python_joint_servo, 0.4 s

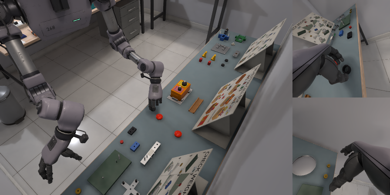R joints 28 1 98 140 111 -110, 562 -289 1039, 11 -1 -99, 5 -100 2, 96, tips 15 -12 123, 26 105 124, 5 106 125, -16 106 122, -40 102 103. L joints -11 13 105 38 -64 -48, 398 259 838, 6 0 -100, -71 71 -4, 42, tips 15 -18 124, 23 -75 125, 5 -75 126, -11 -40 66, -27 -38 59. Torso joints 576. Base. Camera 988 -228 1720, -55 41 -73, 62 79 -2
right.servo_j([0.487, 0.021, 1.702, 2.449, 1.939, -1.929])
right.gripper.move(0.096)
right.move_thumb(0.015, -0.012, 0.123)
right.move_index(0.026, 0.105, 0.124)
right.move_middle(0.005, 0.106, 0.125)
right.move_ring(-0.016, 0.106, 0.122)
right.move_little(-0.040, 0.102, 0.103)
left.servo_j([-0.188, 0.220, 1.840, 0.670, -1.115, -0.833])
left.gripper.move(0.042)
left.move_thumb(0.015, -0.018, 0.124)
left.move_index(0.023, -0.075, 0.125)
left.move_middle(0.005, -0.075, 0.126)
left.move_ring(-0.011, -0.040, 0.066)
left.move_little(-0.027, -0.038, 0.059)
torso.move(0.576)
base.move(0.000, 0.000, 0.000)

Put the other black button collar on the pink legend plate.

right.servo_j([0.487, 0.022, 1.701, 2.451, 1.940, -1.928])
left.servo_j([-0.137, 0.198, 1.739, 0.664, -1.141, -0.851])
left.gripper.move(0.030)
left.move_thumb(0.015, -0.024, 0.124)
left.move_index(0.023, -0.069, 0.125)
left.move_middle(0.005, -0.068, 0.126)
left.move_ring(-0.012, -0.041, 0.065)
